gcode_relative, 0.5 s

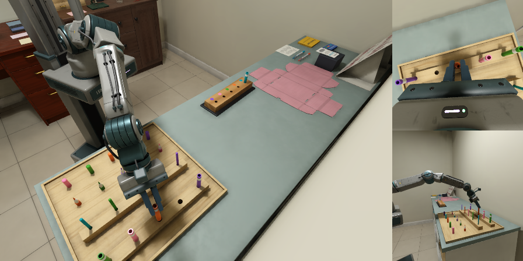R 754 -420 116, 46 -28 -85, -51 -86 0, 12. Camera 942 -566 657, -30 61 -73, 89 46 2

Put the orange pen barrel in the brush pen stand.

G91 G1 X-1.1 Y41.3 Z39.3 A0.1 B0.2 C1.0 S0.0
